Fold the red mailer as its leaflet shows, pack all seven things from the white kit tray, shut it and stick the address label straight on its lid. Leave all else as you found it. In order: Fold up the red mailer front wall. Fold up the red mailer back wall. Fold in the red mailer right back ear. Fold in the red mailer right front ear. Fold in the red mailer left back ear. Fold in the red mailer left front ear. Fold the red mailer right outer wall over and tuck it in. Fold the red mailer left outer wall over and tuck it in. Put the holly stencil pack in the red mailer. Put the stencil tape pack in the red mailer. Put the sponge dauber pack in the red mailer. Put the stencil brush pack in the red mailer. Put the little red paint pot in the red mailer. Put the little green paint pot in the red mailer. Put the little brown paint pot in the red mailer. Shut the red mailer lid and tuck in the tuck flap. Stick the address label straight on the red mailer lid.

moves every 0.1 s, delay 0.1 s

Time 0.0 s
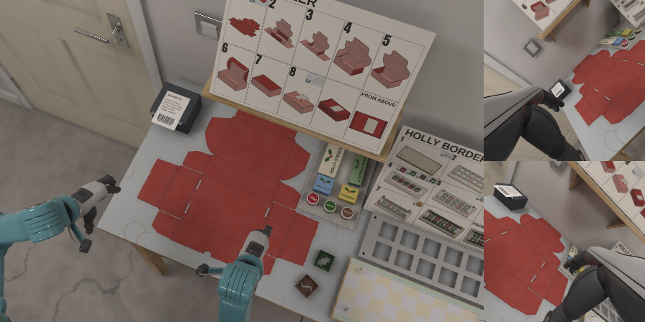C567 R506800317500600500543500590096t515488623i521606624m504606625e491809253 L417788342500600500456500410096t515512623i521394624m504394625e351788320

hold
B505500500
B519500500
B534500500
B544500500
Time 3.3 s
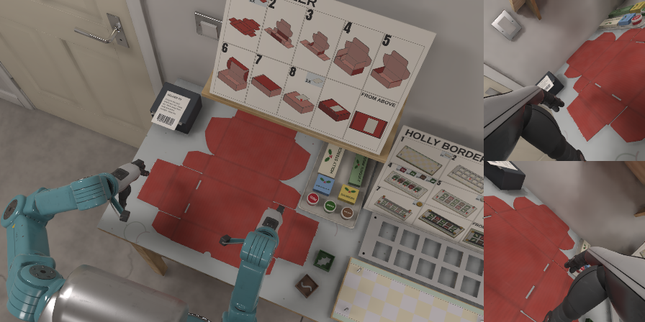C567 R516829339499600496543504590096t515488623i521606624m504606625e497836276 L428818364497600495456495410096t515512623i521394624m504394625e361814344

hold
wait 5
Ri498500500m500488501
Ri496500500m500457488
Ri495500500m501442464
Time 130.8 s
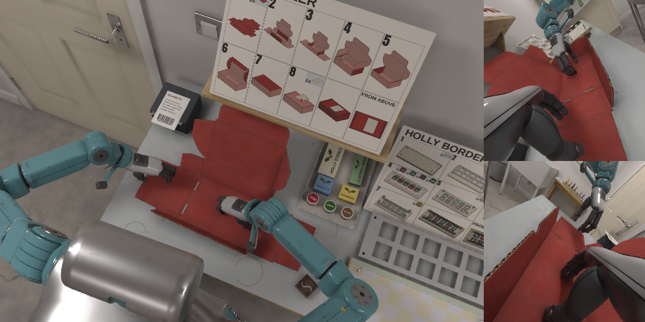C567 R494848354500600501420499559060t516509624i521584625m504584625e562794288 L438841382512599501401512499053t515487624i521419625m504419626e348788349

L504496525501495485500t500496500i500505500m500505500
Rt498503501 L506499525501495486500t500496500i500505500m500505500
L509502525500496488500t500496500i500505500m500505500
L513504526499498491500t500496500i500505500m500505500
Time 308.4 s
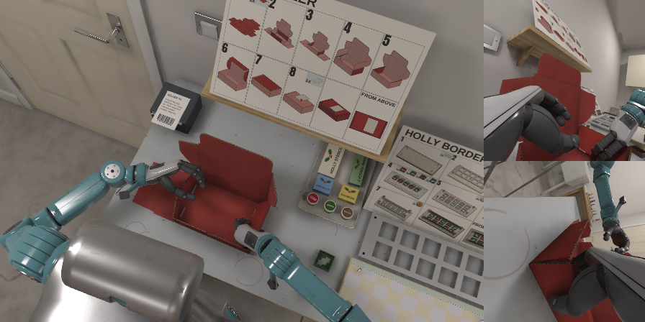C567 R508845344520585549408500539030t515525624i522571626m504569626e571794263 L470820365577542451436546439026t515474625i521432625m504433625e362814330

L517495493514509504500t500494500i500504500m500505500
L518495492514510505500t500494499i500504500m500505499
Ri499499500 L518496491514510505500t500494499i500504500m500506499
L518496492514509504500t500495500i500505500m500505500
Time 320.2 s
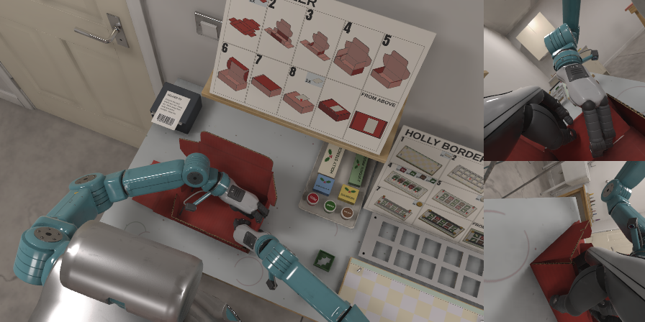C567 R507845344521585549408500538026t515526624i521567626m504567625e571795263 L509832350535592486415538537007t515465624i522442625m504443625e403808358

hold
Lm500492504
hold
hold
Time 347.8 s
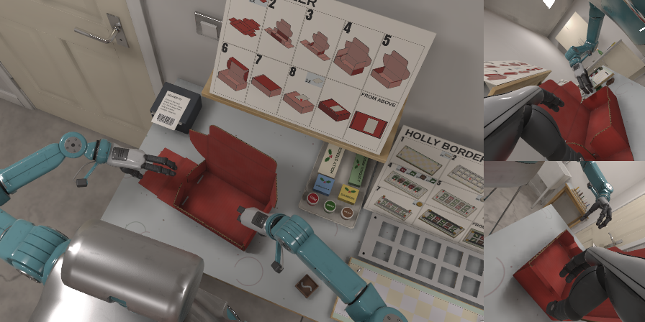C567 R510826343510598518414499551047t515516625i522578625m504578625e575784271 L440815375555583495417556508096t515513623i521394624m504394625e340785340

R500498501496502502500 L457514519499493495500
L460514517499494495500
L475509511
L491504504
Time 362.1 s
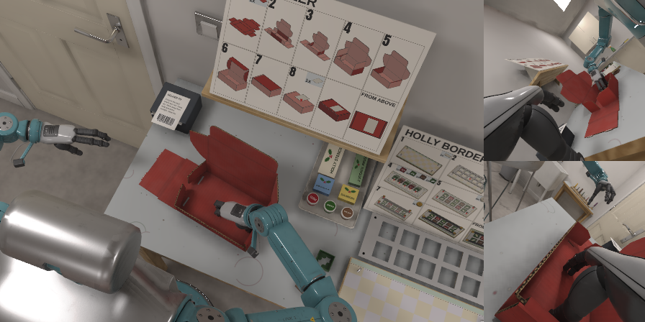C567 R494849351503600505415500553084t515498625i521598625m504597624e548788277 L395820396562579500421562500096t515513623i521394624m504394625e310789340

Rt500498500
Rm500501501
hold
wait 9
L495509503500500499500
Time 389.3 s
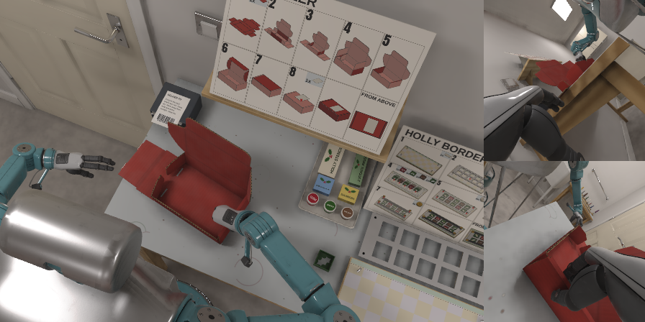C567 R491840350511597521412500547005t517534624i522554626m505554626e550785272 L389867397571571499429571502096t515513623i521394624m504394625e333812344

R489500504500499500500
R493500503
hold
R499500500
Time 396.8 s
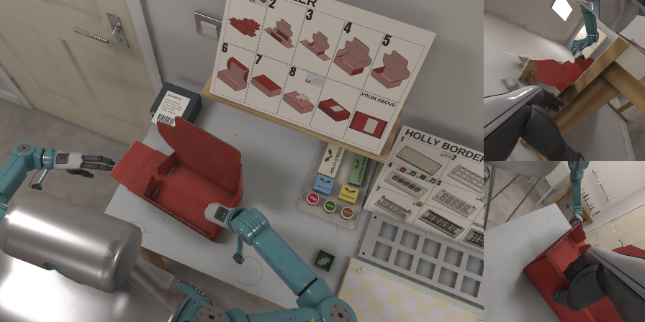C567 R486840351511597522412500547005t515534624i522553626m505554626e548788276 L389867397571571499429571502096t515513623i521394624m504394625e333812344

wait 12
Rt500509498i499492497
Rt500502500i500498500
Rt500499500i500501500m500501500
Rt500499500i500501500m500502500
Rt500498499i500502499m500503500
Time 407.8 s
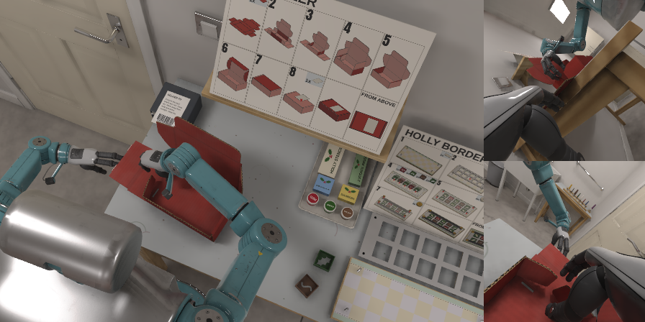C567 R440837383501600500415501553053t515513624i522580625m504581625e512794323 L399868400570571495429571506096t515513623i521394624m504394625e340814349

R499517497
R500520497500499500500
R502518497500499500500
R507515495
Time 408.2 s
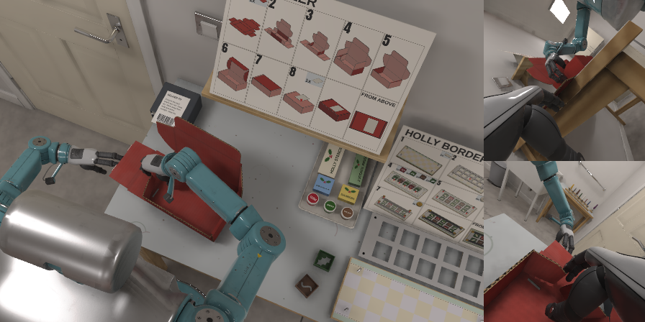C567 R440843382501600500415501552053t515513624i522580625m504581625e511797321 L399868400570571495429571506096t515513623i521394624m504394625e340814349

R511512493
R514508491
R515505490
R513503492
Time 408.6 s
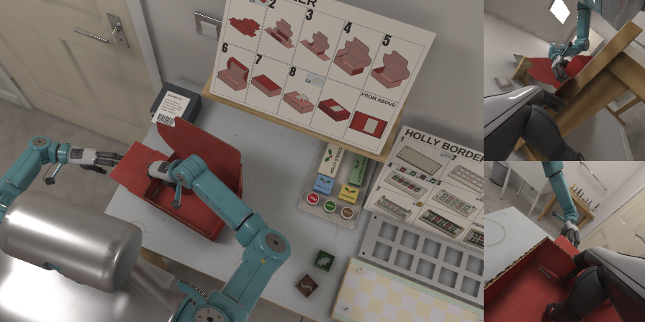C567 R445848379501600500415501552053t515513624i522581625m504581625e514799317 L399868400570571495429571506096t515513623i521394624m504394625e340814349

R509503495
R505504498
R502505499m500499500
R502506499
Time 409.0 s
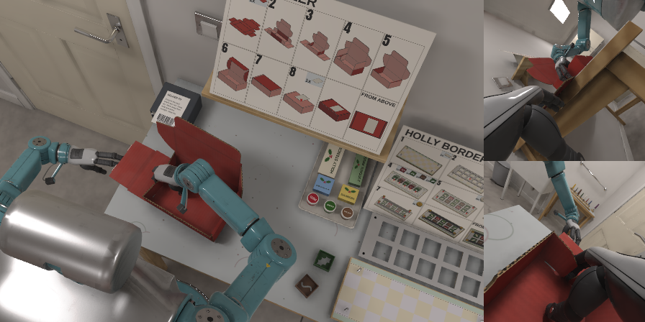C567 R448848378501600500414500552053t515513624i522581625m504582625e518799314 L399868400570571495429571506096t515513623i521394624m504394625e340814349

R502507499i499500500
Rm499498500
hold
Rm499497501
Ri500500501
Rt500501501
hold
Rm500497500 L500500500
hold
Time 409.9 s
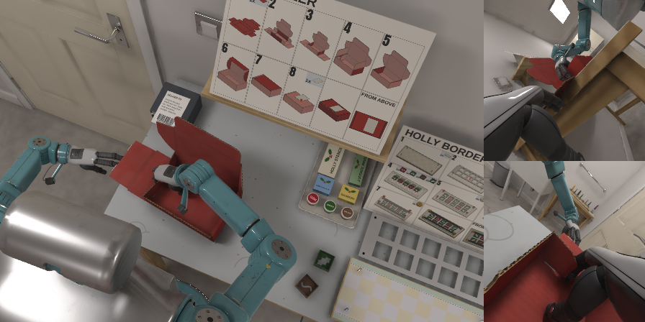C567 R448848377500600501414500552052t515513625i521580626m504581626e518800314 L399868400571571495429571506096t515513623i521394624m504394625e340814349

hold
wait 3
Rt500500499m501499500
Ri500500499
hold
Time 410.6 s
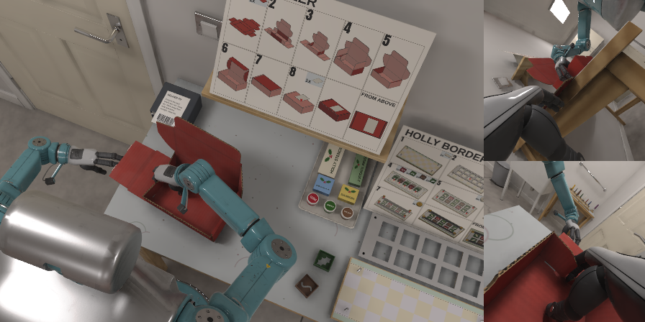C567 R448848377500600500414500552051t515514625i521580626m504579625e518800314 L399868399570571495429571506096t515513623i521394624m504394625e340814349

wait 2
Rm500500501
hold
Ri500499501
hold
Rt500500501m500501501
hold
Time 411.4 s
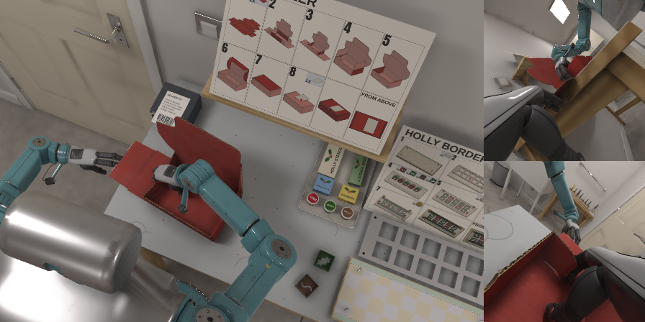C567 R448848378500600501415500552051t515513624i521580625m504579625e518800314 L399868399570571495429571506096t515513623i521394624m504394625e340814349

Rm499501500
Ri499499500m499501500
hold
Rm500501500
Rt500499500m500502500
hold
Ri500499500
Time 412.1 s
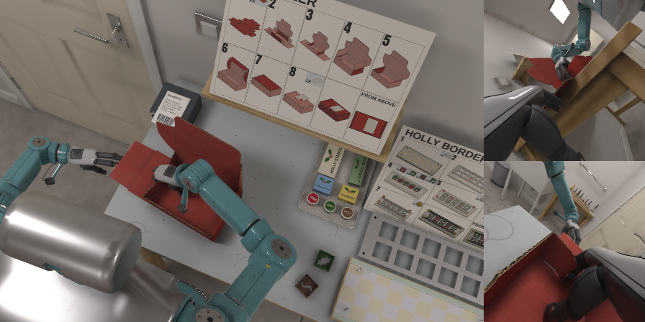C567 R448848377500600500414500552051t515514625i521580626m504580625e518800314 L399868399570571495429571506096t515513623i521394624m504394625e340814349

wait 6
Rt501499499m501500500
hold
hold
Ri500499500
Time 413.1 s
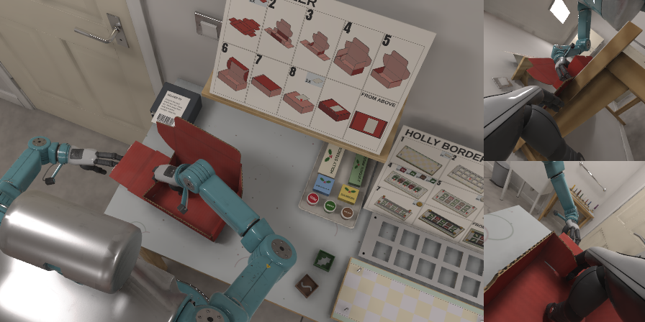C567 R448848378500600501414500552052t516513624i521580625m504581625e518800314 L399868399570571495429571506096t515513623i521394624m504394625e340814349

Rt500500501
Rm500499501
Rt499500501
hold
Rt499500500
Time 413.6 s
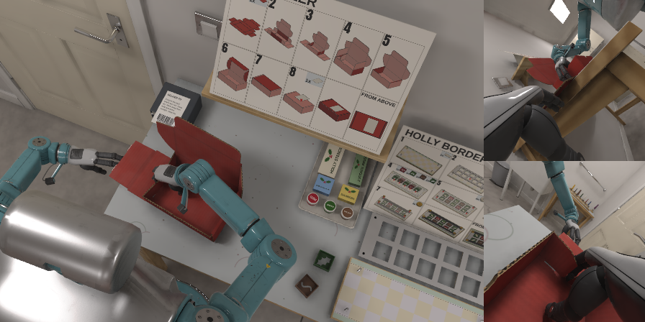C567 R448848378500600500415500552052t516513625i521580625m505581625e518800314 L399868399570571495429571506096t515513623i521394624m504394625e340814349

hold
Rm499499501
hold
hold
hold
Rt499501500
hold
hold
hold
Ri501500500
Rm499500500
hold
hold
Rm500499500
hold
Ri499500500
hold
hold
hold
Rm501499501
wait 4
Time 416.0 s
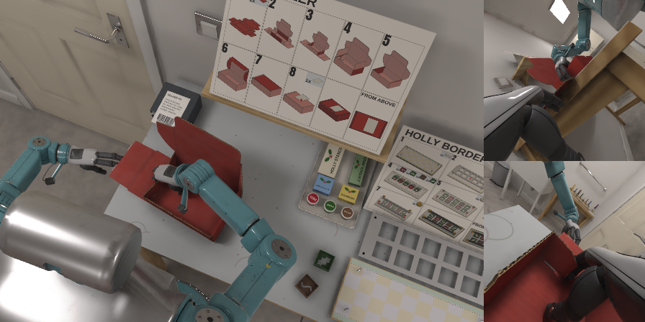C567 R448848378500600501415500552052t515513624i521580625m504581625e518800314 L399868399570571495429571506096t515513623i521394624m504394625e340814349

hold
R502507499 L501500500
R504507498 L502498498
R506507498 L502496496
R508507497 L502492497499501500500
R508507497t498499500 L503489500500502500500
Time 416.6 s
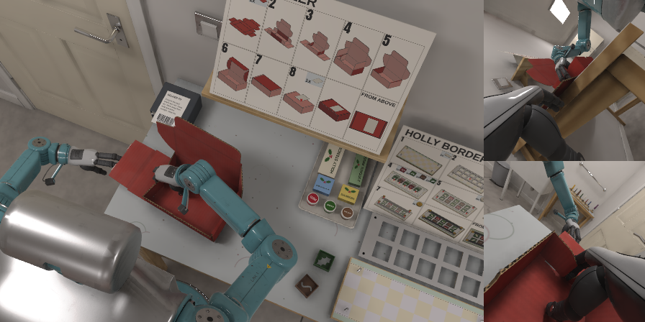C567 R448848377500600501414500552051t515515624i521580625m505582626e518800314 L399866398570571495429571506096t515513623i521394624m504394625e339814348

Rm500497500 L502485502500502500500
Rt499498500 L501482503500503500500
Rm499497500 L501481503500504500500m501500500e492492505
Rt499497500m499496500 L503481502500504500500
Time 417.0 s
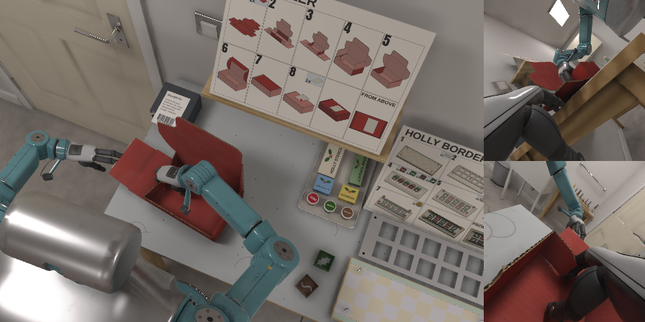C567 R449848377500600501414500552051t515515624i521580625m505582625e519800313 L400860399570571492429570508096t515513623i521394624m504394625e336813348

Ri501500500 L504480500500504499500m501499500
Rt499497500 L506480499500505499500
L507480498500505500500
Rt500496500m500496500 L509479497500505500500m500498500
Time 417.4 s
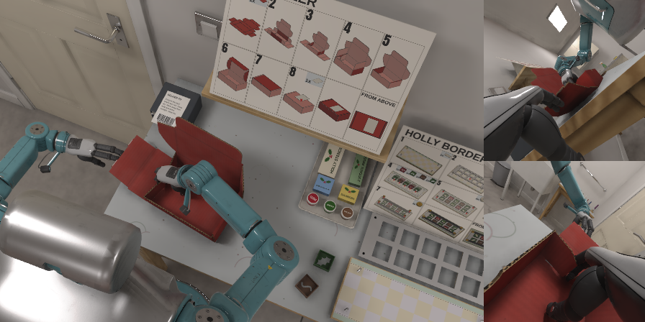C567 R449848377500600501414500552051t515515624i521580625m504581625e519800313 L402851399570571488430571513096t515513623i521394624m505394625e334810349

L510479497500506501500
Rm500496500 L511480498500507501500
L513481497500507502500
L513483496500506502500
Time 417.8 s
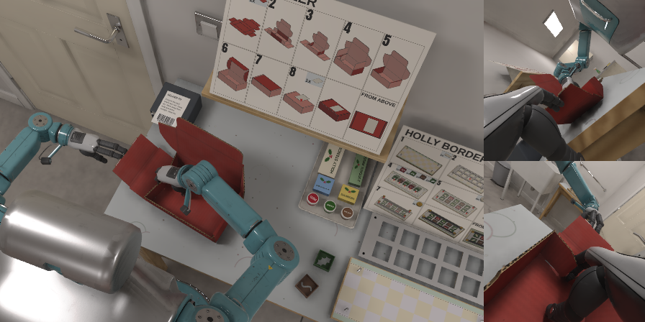C567 R450848377500600501414500552052t515512624i522580625m504580625e519800313 L406843397567572482431569519096t515513623i521394624m504394625e333808352

L509489498501504501500
Rt500499500 Lm499499500
Ri499501501
Rt500500501
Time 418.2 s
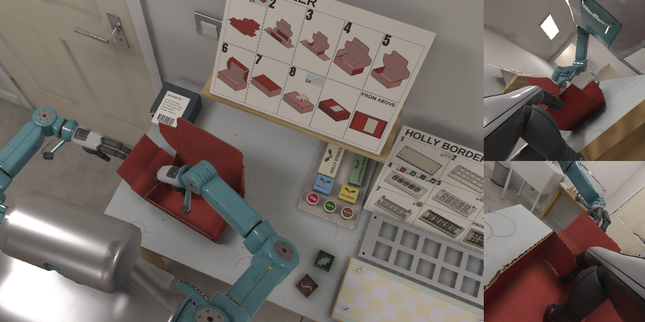C567 R450848377500600501414500552052t515512624i522579625m504579625e519800313 L409839396565573479431568523096t515513623i521394624m504393626e333807354

Ri499502501m499498500
hold
R502507500499500499500t501500500m499500500
Rm500501500
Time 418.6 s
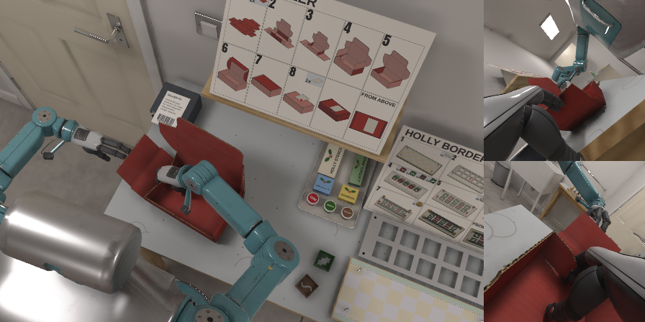C567 R450848377500600500414500552051t514513625i521580626m503578625e519799313 L409839396565573479431568523096t515513623i521394624m504393626e333807354

Ri500502500 L501501501
hold
Rm501502500
hold
Ri499502499 Lm501500499
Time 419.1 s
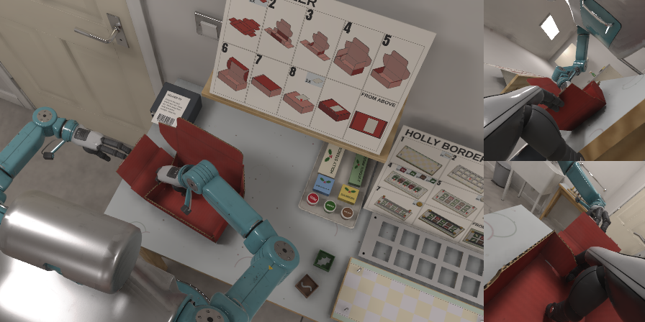C567 R450848377500600500414500551052t515513625i521580626m504579625e519799313 L409839396565573479431568523096t515513623i521394624m504393626e333807354

Rt501500499m500502500
Rt501500500
Ri500501500
Rt501501500 Lm500499500
Ri500500501m500502501
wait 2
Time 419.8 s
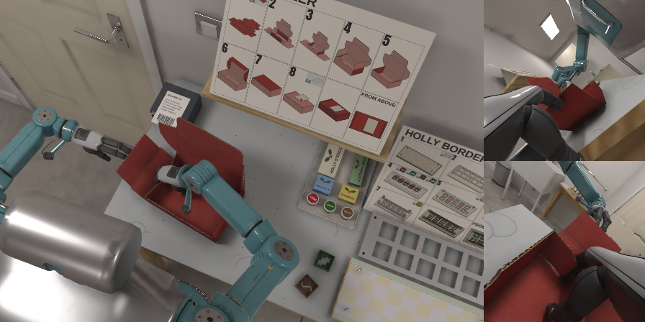C567 R450848377500600500414500551053t515513624i521581625m504580625e519799313 L409839396565573479431568523096t515513623i521394624m504394625e333807354

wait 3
Rm499501501 Lm500499500
Ri500499500 Lm500499501
Rt500501501
hold
hold
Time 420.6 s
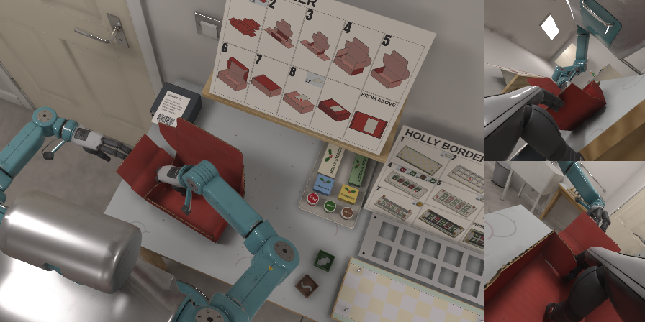C567 R450848377500600501414500551052t515513624i521580625m504580625e520799313 L409839396565573479431568523096t515513623i521394624m504393626e333807354

Rm500502501 Lm501500500
Rt500502500
hold
Lm500501499
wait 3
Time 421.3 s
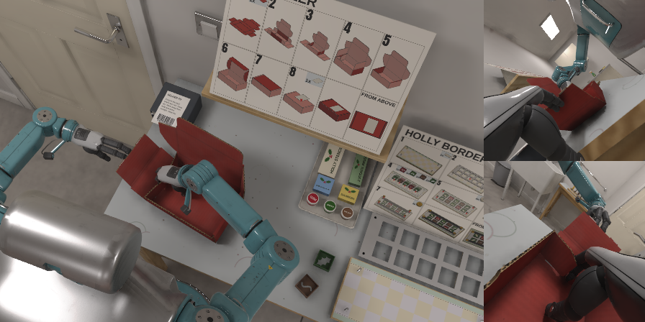C567 R450848377500600500414500552052t515513625i521581625m504580625e519799313 L409839396565573479431568523096t515513623i521394624m504395625e333807354

hold
Rt500502499
Lm500499500
Rm499503501
hold
Lm500499500
Rt499500500
Lm501499500
hold
Rt499499501
Lm500499500
hold
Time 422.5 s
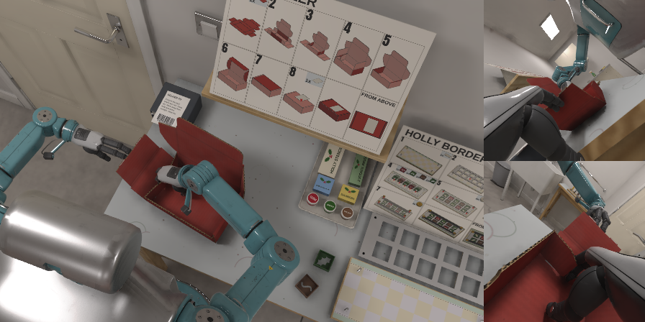C567 R450848377500600501414500552051t515514624i521580625m504580625e520800313 L409839396565573479431568523096t515513623i521394624m504394625e333807354

Ri501499500
hold
Rt499498500
Rm500504501
hold
Rt499497500
hold
Ri499499501
hold
Rt499496500
hold
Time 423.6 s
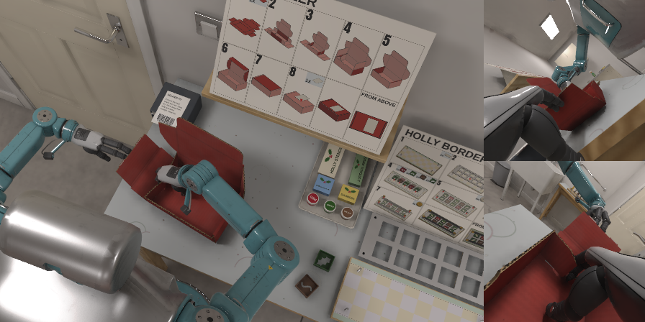C567 R450848377500600501414500552052t515513625i521580626m504581626e519799313 L409839396565573479431568523096t515513623i521394624m504393625e333807354

Ri499500500
Rt500499499
Ri500500499
Rm500502500
Rt501501500i500500499m500501500
Rt501502501i499500500
Ri499500500 Lm500500501
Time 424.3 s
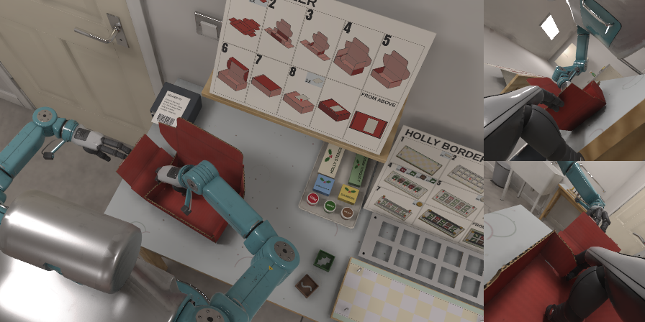C567 R450848377500600501414499551055t515511624i521580625m504582625e520800313 L409839396565573479431568523096t515513623i521394624m504393625e333807354

Rt501505500i500498500m500499500
Rt501508500i500495500m500498500
Rt501512499i500493500m500496500 Lm500500499
hold
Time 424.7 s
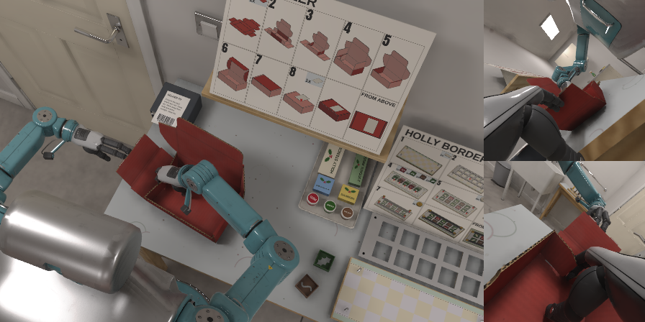C567 R450848377500600500414500551053t515513624i521580625m504582625e519799313 L409839396565573479431568523096t515513623i521394624m504393626e333807354

Rt501507500i500495500
R503507498i500494500m500497500 L502499500500501500500
R506508497 L504497501500502500500e501497506
R509509496t500495500i500499500m500501500 L508495500500503501500
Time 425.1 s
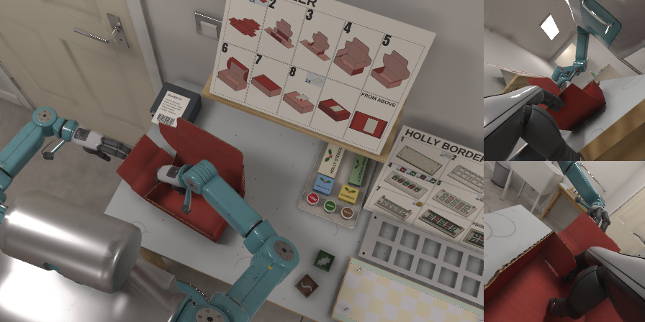C567 R450848377500600501414500552041t516522624i521579625m504579625e519799313 L409839396565573479431568523096t515513623i521394624m504394625e333807354

R512509494 L511493498500504502500
R514509492t499497500i500495499m500499500 L513491495500504502500
R515509491t499497501i500493500 L515491494501504502500
R515509491t499493501i500499500m500501500 L516491493501505502500
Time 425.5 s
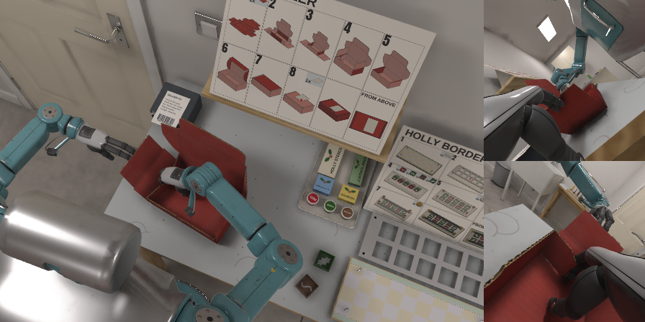C567 R453848376499600501414499552043t516522623i521580625m504579625e522799311 L413836395563574476431567527096t515513623i521395624m504394625e335806357

R515509491m500501500 L517492492501505502500
R513509492 L516494493501505502500
R510509494 L514496494501504502500
L510497496501502502500i500498499
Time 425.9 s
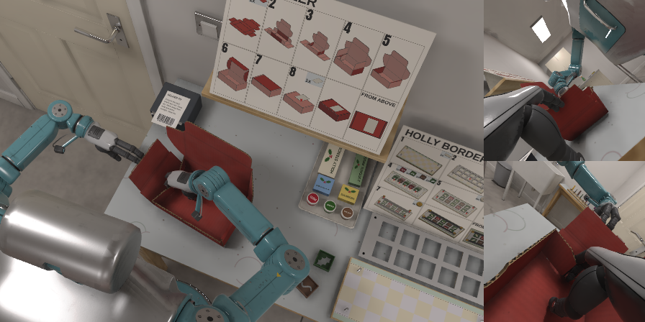C567 R457848373500600501414499552043t516522623i521581625m504580625e526799308 L419833392558577473431564533096t515513623i521395624m504394625e337806359

R505509497
Rt500494501
hold
Li500501500
